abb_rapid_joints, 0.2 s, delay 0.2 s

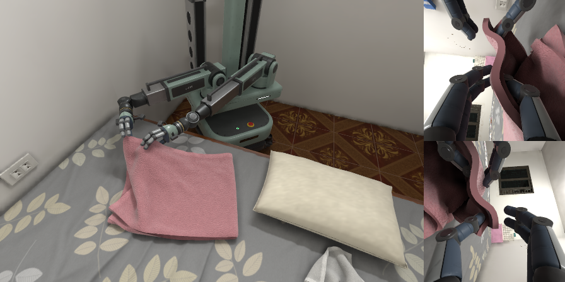R joints 82 88 82 90 -76 -92, 367 -688 138, 100 -9 0, 0 -1 100, 32, tips 0 -25 146, 12 24 146, -12 24 147. L joints -63 87 216 112 -8 -108, 420 -626 116, 34 -94 -1, -7 -1 -100, 0, tips 0 8 146, 12 -9 148, -12 -7 147. Torso joints 83. Camera 1068 -612 775, -63 28 -73, 39 92 1
T_ROB_R: MoveAbsJ [81.6,88.0,81.7,90.4,-76.5,-91.8], vmax, fine, tool0;
T_ROB_R: g_MoveTo 32.2;
T_ROB_R: Set_thumb [0.0,-25.1,145.5];
T_ROB_R: Set_index [11.5,24.2,146.4];
T_ROB_R: Set_middle [-11.5,24.3,146.5];
T_ROB_L: MoveAbsJ [-63.1,86.6,215.8,111.9,-7.6,-108.4], vmax, fine, tool0;
T_ROB_L: g_MoveTo 0.0;
T_ROB_L: Set_thumb [0.0,7.9,145.8];
T_ROB_L: Set_index [11.5,-9.0,147.6];
T_ROB_L: Set_middle [-11.5,-6.6,147.3];
Set_torso [82.9];

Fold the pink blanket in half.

T_ROB_R: MoveAbsJ [81.3,88.0,76.2,90.3,-76.3,-90.2], vmax, fine, tool0;
T_ROB_R: g_MoveTo 32.5;
T_ROB_R: Set_thumb [0.0,-24.9,145.5];
T_ROB_R: Set_index [11.5,24.9,146.1];
T_ROB_R: Set_middle [-11.5,24.4,146.4];
T_ROB_L: MoveAbsJ [-63.1,86.6,215.9,112.0,-7.6,-108.4], vmax, fine, tool0;
T_ROB_L: Set_thumb [0.0,-21.2,127.6];
T_ROB_L: Set_index [11.5,16.1,134.2];
T_ROB_L: Set_middle [-11.5,17.0,133.9];
